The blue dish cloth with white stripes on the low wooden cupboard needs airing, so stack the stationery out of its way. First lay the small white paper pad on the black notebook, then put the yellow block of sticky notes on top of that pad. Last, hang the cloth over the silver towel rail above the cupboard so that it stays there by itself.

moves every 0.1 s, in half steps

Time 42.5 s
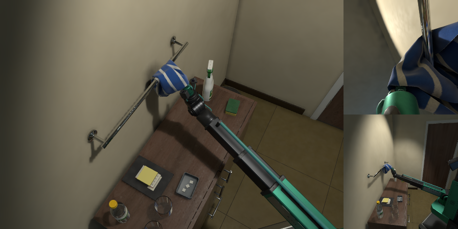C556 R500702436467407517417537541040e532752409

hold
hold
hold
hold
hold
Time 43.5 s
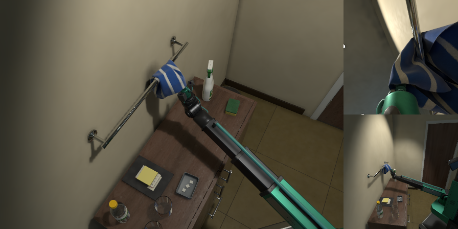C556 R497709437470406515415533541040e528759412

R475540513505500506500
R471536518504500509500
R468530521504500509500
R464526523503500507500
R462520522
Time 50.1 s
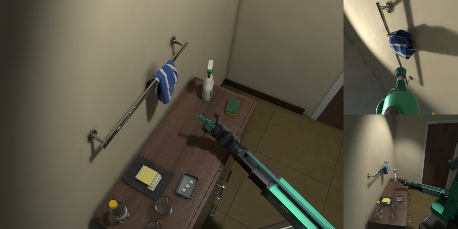C556 R518753422431436534442577528040e567785386

hold
hold
hold
hold
hold
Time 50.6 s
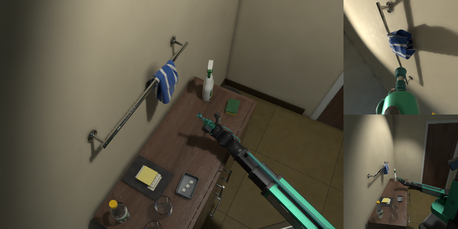C556 R518753422431436534442577528040e567785386

done
